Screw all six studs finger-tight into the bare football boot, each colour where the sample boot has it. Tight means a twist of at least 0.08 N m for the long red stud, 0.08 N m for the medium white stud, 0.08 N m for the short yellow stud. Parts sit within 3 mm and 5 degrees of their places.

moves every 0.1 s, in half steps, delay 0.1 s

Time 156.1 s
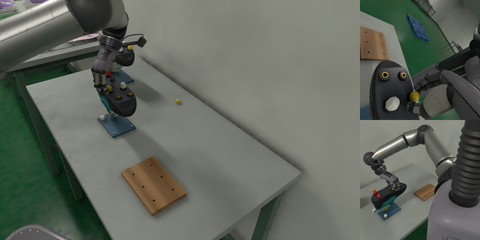C537 R443612435500600500490500401025t512521605i520559606m506558605r491534555e451540392

R498498500500356498500e486466498
R498498500500358498500
R498498498500358500500
R498498498500358500500
R498498498500358500500
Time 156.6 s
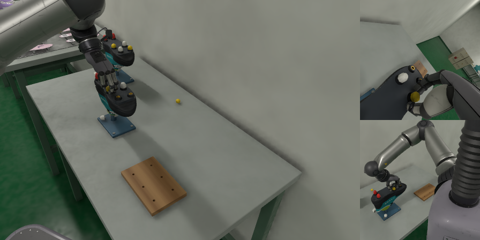C537 R444612434500600500578500438025t512521605i520559606m506558605r491534555e450535386

R496498501500372498500t500506500i500494500m500496500
R494498501500410498500
R496498503500452498500t500506500i500494500m500495501
R496498503500482500500t500506499i500494499m500495500
R498498502500494500500t500501500i500494500m500495500
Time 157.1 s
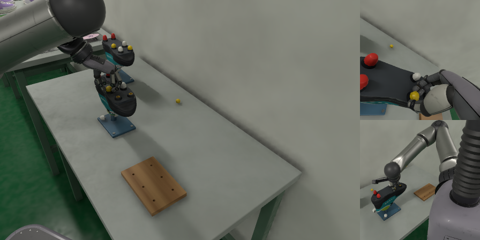C537 R444612434501600500600499507015t512526605i520552606m506554606r491534555e453537372

Rt501502500i500499500m500498500
Rt501508498i499497499m499497499
Rt502515495i499495497m499494497r500500498
R498500500500520500500t502519493i499492497m499492496
R500500500500566500500r500500498
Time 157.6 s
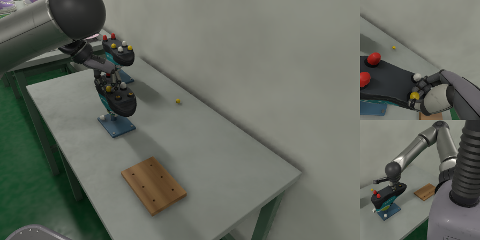C537 R444612434501600500600499508011t513528605i520550605m505551605r491534554e453537372

R500498500500608500500i498491497m500492496r500500498
R500498502500634500500m500493497r500500498
R500498500500642500500r500500498
R498498498500644500500
R498498498498644500500t505518494i499493498r500500498
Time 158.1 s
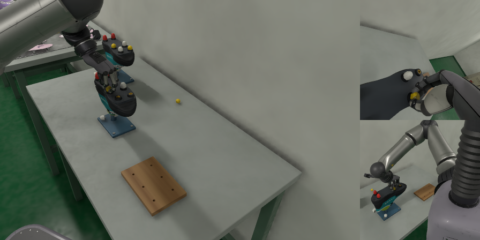C537 R444612434500600500570500429009t510528604i520549605m505551605r491534551e449535390

R498498498498644500500
R496498499500642500500r500501498
R496498499500642500500
R496498499500642500500e523528463
R496498499500644500500t505517494i498492497r500501499
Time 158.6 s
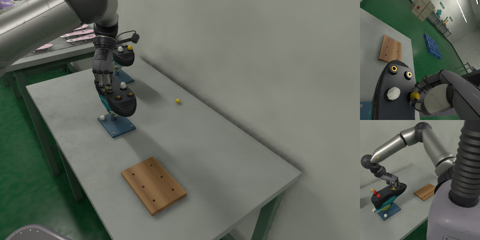C537 R444612435500600500457500410009t510529604i521549605m505551605r491535548e451539390

R496498499500644500500
R496498501500642500500
R496498501500642500500
R498498500500642500500
R498498498500638500500
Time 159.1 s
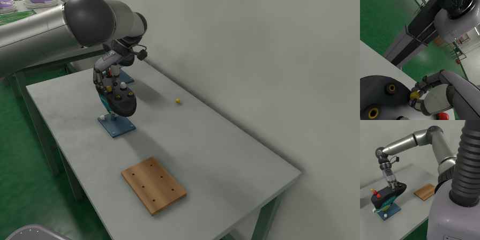C537 R444612435500600500400500499009t511529604i521549605m505551605r491536548e456546369

R498498498500624500500
R494498501500608502500
R493500505500606502500t506517494i497491496m500491496r500501499e478670410
R495500505500620500500e464654426
R498498500500618500500t504511497i499496499m500497499
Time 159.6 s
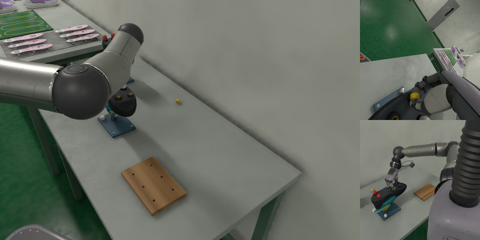C537 R444612435499600501430499572009t511527605i520548605m505549604r491536547e453575346

R500498500500586498500t499503499i501501500m500502501r500499501
R500500500500524500500t499501500i501502501m500504501
R500502500498448498500t500499499i501504500m500505500
R500502500498392498500t501498499i500504500m500505500
R502500502498366498500t501494500i500508500m500507500r500500501
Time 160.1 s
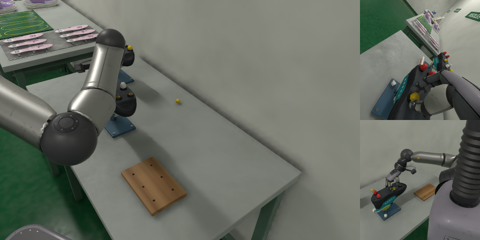C537 R444612435500600500450500587015t509526604i521551605m505554605r491536548e453575345

R502498502500360500500t502494500m500503500r500499504e533340613
R501496504502358500500t502496500r500499505
R495498505502356502500t502499500i499501500r500499505
R495498505500356502500r500499504
R496498503498356502500m501500500
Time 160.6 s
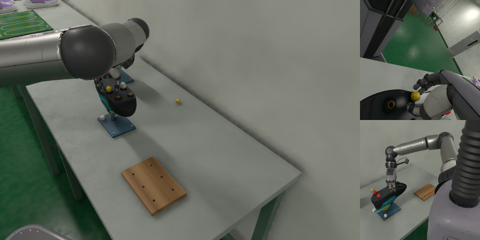C537 R444612435501600500400501496026t512520604i520558606m505558605r491534553e457547372

R496498501500356502500
R496498501500356502500
R496498501500356500500
R498498500500358500500
R498498498500358498500
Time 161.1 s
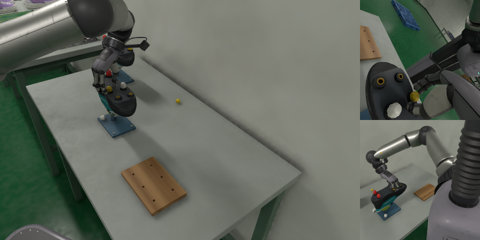C537 R443612435500600500470500404026t512520604i520558605m506558605r491534555e452541391

R498498498500358500500
R498498498500358500500
R498498500500358500500
R498498500500358498500
R498498500500358498500
